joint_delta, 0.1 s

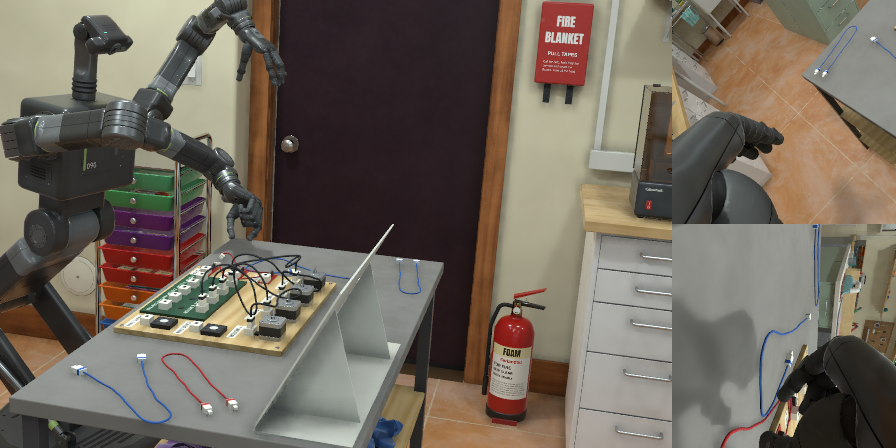R joints 110 1 -117 88 -128 88 -124, 571 -30 913, 26 -70 -66, 93 36 -1, 16, tips 15 25 125, 15 69 125, 7 43 74, -10 40 66, -22 39 60. L joints 4 137 39 99 123 -76 35, 406 269 1261, 0 0 -100, -100 0 0, 96, tips 15 12 123, 21 -106 124, 4 -106 125, -13 -107 122, -28 -104 102. Torso joints 231. Base. Camera 1767 -1789 1498, -45 85 -25, 88 48 5

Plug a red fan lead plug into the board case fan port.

R523523505534539502438491t501509498i501492498m500500499r500500499l500501499 B500500500
